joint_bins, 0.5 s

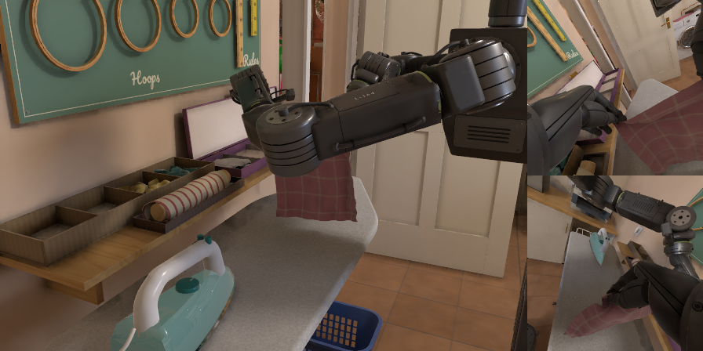R joints 80 39 -83 135 64 -56 44, 347 31 1118, -10 18 -98, 51 86 10, 0, tips 12 38 104, 17 45 106, 2 39 106, -11 38 103, -25 43 93. L joints 66 41 -63 98 98 -56 -13, 517 42 1117, -12 -31 -94, -45 86 -23, 0, tips 11 -47 102, 22 -39 104, 4 -47 109, -11 -38 102, -23 -40 92. Torso joints 833. Base. Camera -9 1013 1366, 48 -82 -30, -86 -50 0

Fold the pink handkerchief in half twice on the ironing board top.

126 128 127 127 125 129 127 0 128 128 128 128 128 128 128 128 128 128 128 128 128 128 128 125 129 128 130 127 131 126 0 128 128 128 128 128 128 128 128 128 128 128 128 128 128 128 128 128 128 128
